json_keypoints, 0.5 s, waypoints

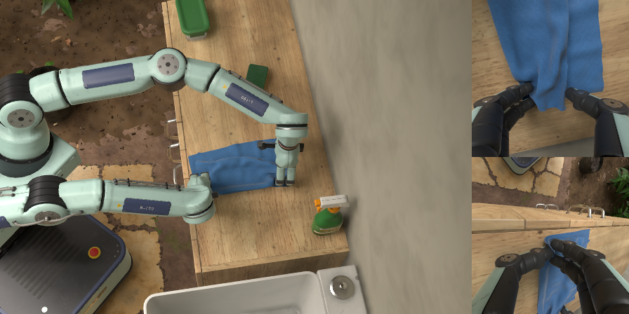R 521 403 848, -28 41 -87, -64 59 49, 0, tips 0 -6 173, 15 9 176, -15 8 176. L 664 613 845, -2 3 -100, -59 81 4, 56, tips 0 39 176, 15 -40 178, -15 -40 178. Camera 1002 -119 2509, -25 36 -90, 81 59 1
{"right": {"points": [554.0, 353.1, 952.5, 527.5, 396.9, 843.5, 514.6, 408.7, 853.3], "thumb": [0.0, -6.0, 173.0], "index": [15.2, 8.8, 176.2], "middle": [-15.2, 8.4, 176.0]}, "left": {"points": [667.1, 609.5, 964.6, 641.8, 644.4, 846.3, 686.7, 582.6, 843.2], "thumb": [0.0, 39.1, 176.0], "index": [15.2, -40.1, 177.7], "middle": [-15.2, -39.6, 177.7]}}

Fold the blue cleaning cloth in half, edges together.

{"right": {"points": [554.2, 353.3, 952.1, 527.5, 397.1, 843.2, 514.7, 408.9, 852.9], "thumb": [0.0, 14.0, 161.7], "index": [15.2, -9.9, 167.1], "middle": [-15.2, -8.9, 167.9]}, "left": {"points": [668.5, 610.1, 963.7, 644.4, 642.0, 844.9, 687.2, 583.2, 842.7], "thumb": [0.0, 37.5, 176.9], "index": [15.2, -36.0, 178.3], "middle": [-15.2, -36.4, 178.2]}}
